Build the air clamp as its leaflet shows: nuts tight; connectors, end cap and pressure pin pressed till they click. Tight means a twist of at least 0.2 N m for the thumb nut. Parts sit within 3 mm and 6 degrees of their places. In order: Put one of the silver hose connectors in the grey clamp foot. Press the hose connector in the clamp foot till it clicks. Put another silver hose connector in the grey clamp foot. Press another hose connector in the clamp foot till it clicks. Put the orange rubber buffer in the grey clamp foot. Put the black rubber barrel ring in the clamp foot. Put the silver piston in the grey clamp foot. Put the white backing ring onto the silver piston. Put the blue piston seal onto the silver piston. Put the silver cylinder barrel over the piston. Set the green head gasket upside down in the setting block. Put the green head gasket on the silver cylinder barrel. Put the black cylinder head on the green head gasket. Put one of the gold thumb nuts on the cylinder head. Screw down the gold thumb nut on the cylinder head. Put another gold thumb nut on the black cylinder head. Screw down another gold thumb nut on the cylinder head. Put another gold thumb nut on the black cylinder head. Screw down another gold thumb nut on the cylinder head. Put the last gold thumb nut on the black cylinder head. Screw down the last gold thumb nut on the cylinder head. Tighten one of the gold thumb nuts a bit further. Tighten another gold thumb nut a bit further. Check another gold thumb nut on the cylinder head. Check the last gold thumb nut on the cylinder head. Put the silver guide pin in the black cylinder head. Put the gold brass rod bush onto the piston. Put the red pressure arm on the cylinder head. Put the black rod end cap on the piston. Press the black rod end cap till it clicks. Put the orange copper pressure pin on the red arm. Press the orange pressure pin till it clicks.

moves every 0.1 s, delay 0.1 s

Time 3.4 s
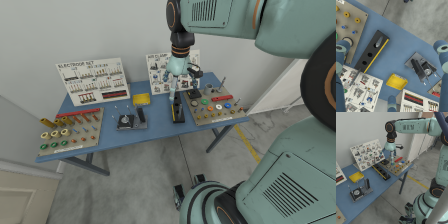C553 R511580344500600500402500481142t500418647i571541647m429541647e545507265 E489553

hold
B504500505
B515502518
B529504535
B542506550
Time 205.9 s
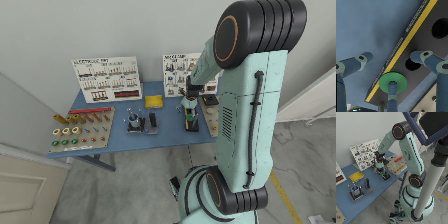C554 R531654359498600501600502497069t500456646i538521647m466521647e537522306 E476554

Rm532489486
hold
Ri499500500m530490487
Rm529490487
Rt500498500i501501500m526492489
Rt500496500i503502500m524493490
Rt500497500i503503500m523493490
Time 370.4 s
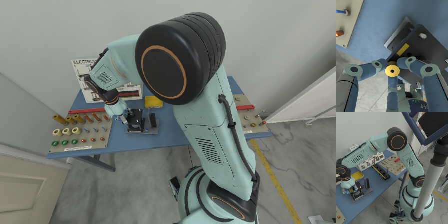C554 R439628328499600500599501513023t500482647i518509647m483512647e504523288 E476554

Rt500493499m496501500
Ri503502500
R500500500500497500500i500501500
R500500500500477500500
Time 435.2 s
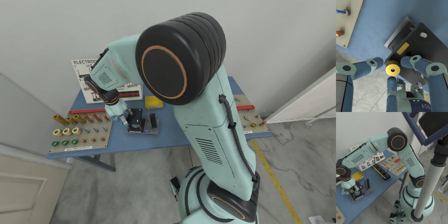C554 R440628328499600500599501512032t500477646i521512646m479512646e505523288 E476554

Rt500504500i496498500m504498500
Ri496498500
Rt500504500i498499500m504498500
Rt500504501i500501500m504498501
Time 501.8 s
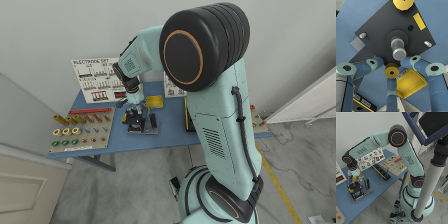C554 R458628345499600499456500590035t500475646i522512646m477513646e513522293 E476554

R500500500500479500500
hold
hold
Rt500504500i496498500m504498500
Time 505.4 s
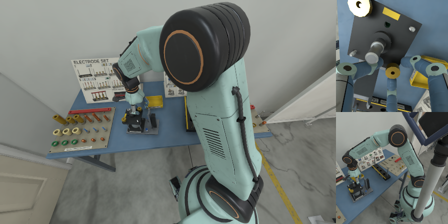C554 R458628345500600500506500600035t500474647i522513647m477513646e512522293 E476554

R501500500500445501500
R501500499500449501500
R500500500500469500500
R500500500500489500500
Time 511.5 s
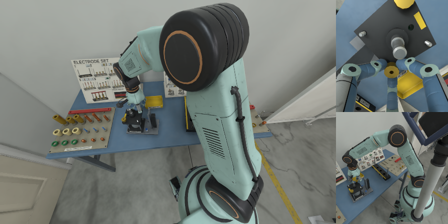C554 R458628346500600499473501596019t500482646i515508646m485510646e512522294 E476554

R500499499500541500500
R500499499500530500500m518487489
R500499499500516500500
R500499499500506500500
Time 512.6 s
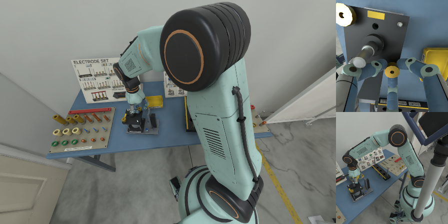C554 R458628345499600500540501592021t500482646i516509647m484511647e513522293 E476554

Rt500493500i506503499m494502499
Ri505503500m495502500
Rm497501501
R501500500500496500500m499500501
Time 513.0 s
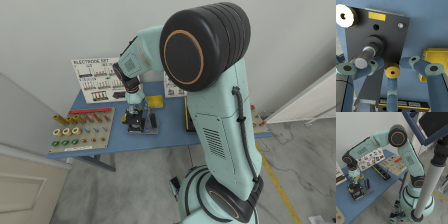C554 R458628345499600500539501592033t500475646i521512646m479513646e513522293 E476554

R501500500500477500500
R500500500500456500500
R500501500500446500500
R500501500500445500500
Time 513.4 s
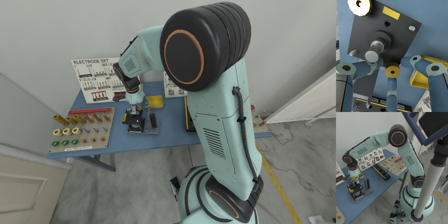C554 R458628345499600499496501600036t500474646i522513646m478513647e513522293 E476554

R500500501500445500500
R500500501500449500500
R500500500500469500500
R500500500500489500500
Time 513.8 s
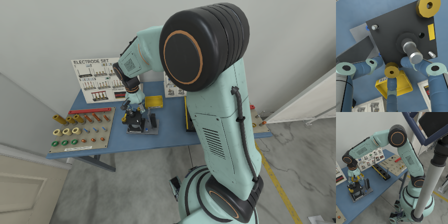C554 R458628346500600499432500573036t500474646i522513646m478513647e512522294 E476554

hold
hold
Rt500504500i496498500m504497500
hold
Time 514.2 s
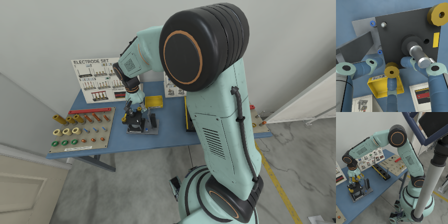C554 R458628346500600499425500566035t500474646i522513646m478513647e512522294 E476554

Rt500504500i496498500m505497500
Rt500504500i496498500m505498500
Rt500504500i496498500m505498500
Rt500504500i496498500m501500499
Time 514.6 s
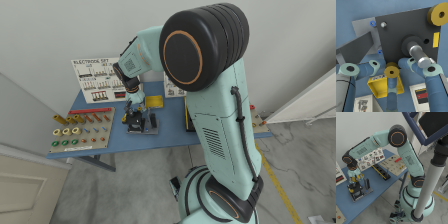C554 R458628346500600499425500566024t500480646i517510646m483510647e512522294 E476554

Rt500499500i496498500m500500499
Rt500505498i493496497m509495496
R500500500500502500500t500510496i488493493m516491493
R500500500500514500500t500511495i487492492m516490492
R501500500500528500500
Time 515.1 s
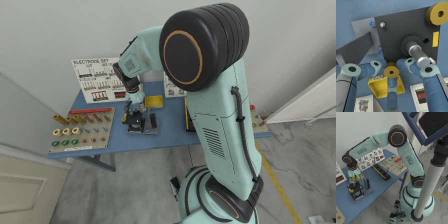C554 R458628346500600499428500569020t500482646i515508646m485510647e512522294 E476554

R501499500500540500500i487494493
R501499500500548500500t500511495i485494492m515489491
R501500500500553500500t500512494i483493490m516487490
R501500500500551500500t500514493i481492489m518486489
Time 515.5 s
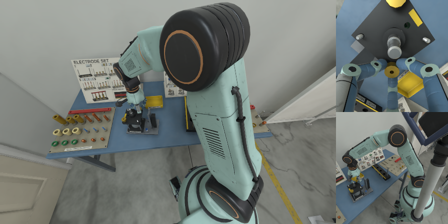C554 R459628346500600499483500599019t500482646i516508646m486510646e513522294 E476554

R500499500500541500500t500515493i480491488m518486488
R500499499500530500500
R500499499500516500500t500512494i483493491m515487491
Rt500510496i485495493m512489493
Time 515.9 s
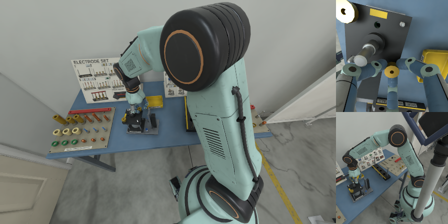C554 R459628346500600500539501592019t500482646i516508646m486510646e513522293 E476554

R500499500500501500500t500511494i483494491m514487491
Rt500510495i485495492m512489492
hold
Ri486494493
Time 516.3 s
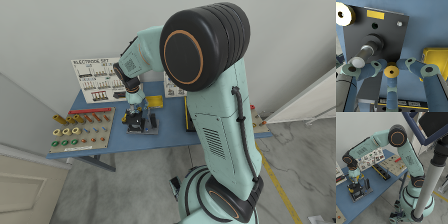C554 R459628346500600500540500592019t500482646i515508646m485509647e513522294 E476554

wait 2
R501499499
hold
Rt500511495i485494492m513488492
Rt500513494i483493490m515487490
Rt500514493i481492489m517486489
Rt500507497i490496495m509493495
R500498499t500499500i500500501m500501500
Rt500498500i502501500m498501500
Rt500496500i503502500m496502500
Rt500494500i505503499m494503499
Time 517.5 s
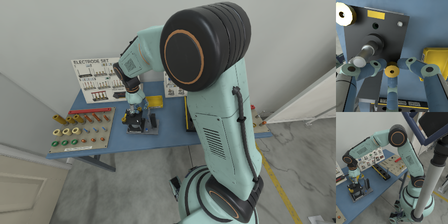C554 R459628346500600500539500592023t500480646i517509647m484511647e513521293 E476554

Ri505503500
Ri503502500m496502500
hold
R500500500500487500500
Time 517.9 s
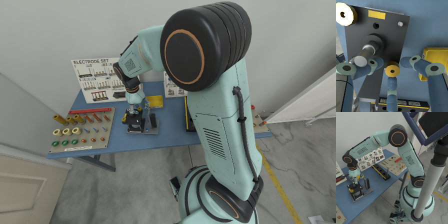C554 R459628346500600500539501592034t500475646i522512646m478513646e513521293 E476554

R500500500500465500500
R499500500500450500500
R499500501500445500500
R500500500500445500500
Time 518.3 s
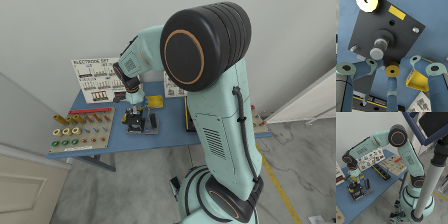C554 R458628346500600500496500600035t500474646i522513646m478513646e513521293 E476554

R501501500500445500500
R500500500500457501500
R500500500500479500500
hold
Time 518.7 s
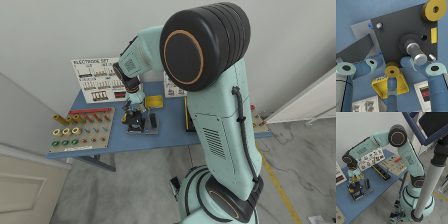C554 R458628346499600499428500569035t500474646i522513646m478513646e513522294 E476554

R500500500500500500500
R500500500
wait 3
R500501500
hold
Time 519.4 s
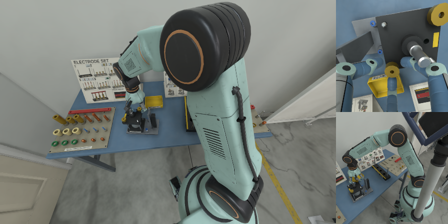C554 R458628346500600500425500566035t500474646i522513646m478513646e513521293 E476554

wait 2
Rt500504500i496498500m504498500
hold
Ri496498500m504497500
Rt500504500i496498500m504497500
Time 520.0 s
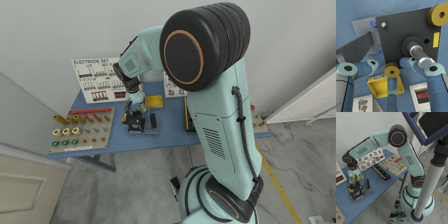C554 R458628346500600499425500566030t500477646i520511646m480512646e513522294 E476554

Ri496498500m504497500
Rt500504500i496498500m504498500
Rt500504501i499500500m499500500
Rt500502499i495497498m505497498
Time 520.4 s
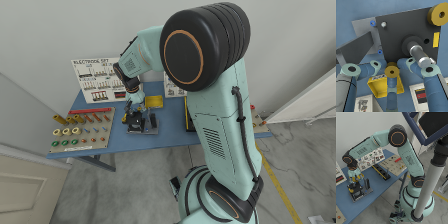C554 R458628346500600499425500566022t500482647i516510647m483510647e513522294 E476554

Rt500508496i488493493m513493493
Rt500513492i481489488m520488488
Rt500514493i480489488m520488488
Rt500514493
R500499500500508500500
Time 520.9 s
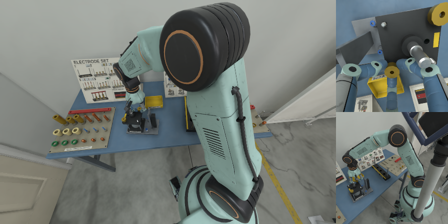C554 R458628346500600499425500566019t500483646i515508646m485509646e513522294 E476554

R500499500500521500500
R500499501500534500500
R500499501500545500500
R500499501500551500500
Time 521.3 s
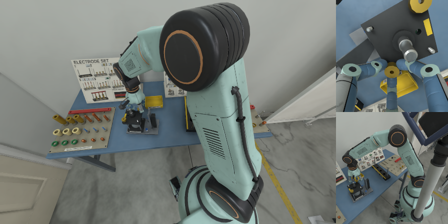C554 R458628346500600500455500589018t500482646i515508646m485509646e513522294 E476554

R500499501500552500500
R499499500500546500500
R500499500500536500500
R500499500500523500500
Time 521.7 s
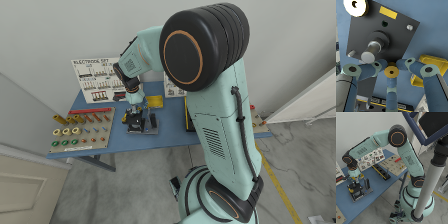C554 R458628346500600500526500597018t500482646i515508646m485508646e512522294 E476554

R500499500500510500500
hold
hold
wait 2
R500498500
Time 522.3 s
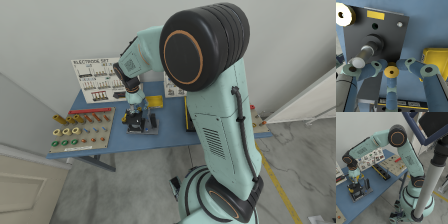C554 R458628346500600500539501592019t500482646i515508646m484508646e513522294 E476554

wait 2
Rt500511495i486493493m515492492
Rt500504499i495497498m505497498
Rt500499500i501500500m499500500
Rt500497500i503501500m497501500
R500499500t500495499i504502499m496502499
Rt500494500i506504500m495504500
